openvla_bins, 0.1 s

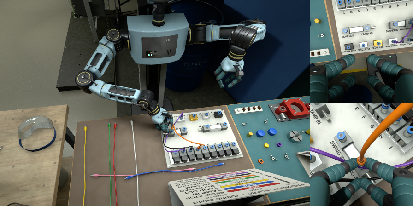R 70 129 952, 51 67 55, -44 75 -50, 5, tips 19 -10 129, 19 11 130, -19 4 131, -19 -5 131. L 314 -92 819, -2 67 75, -100 0 -3, 17, tips 19 17 131, 19 -17 131, -19 -17 131, -19 17 131. Base. Camera 1786, 3 -57 -82

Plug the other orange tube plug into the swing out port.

128 129 129 128 128 128 0 128 128 128 128 128 128 128 128 128 128 128 128 128 128 128 128 128 128 39 128 128 128 128 128 128 128 128 128 128 128 128 128 128 128
